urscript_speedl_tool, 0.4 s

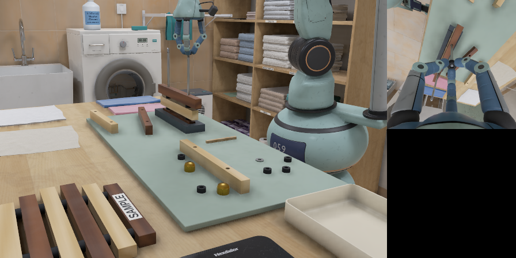R -14 99 1214, 0 100 0, -93 0 -37, 14, tips 0 -14 146, 13 7 146, -13 8 146. Base. Camera 363, 0 28 96, 100 -1 0

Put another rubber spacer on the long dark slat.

speedl(in_tool([-0.001, 0.002, 0.118, 0.00, 0.00, 0.00]), a=5)
rq_move(254)
set_thumb([0.000, 0.000, 0.000])
set_index([0.000, 0.000, 0.000])
set_middle([0.000, 0.000, 0.000])
set_base([0.000, 0.000, 0.000])
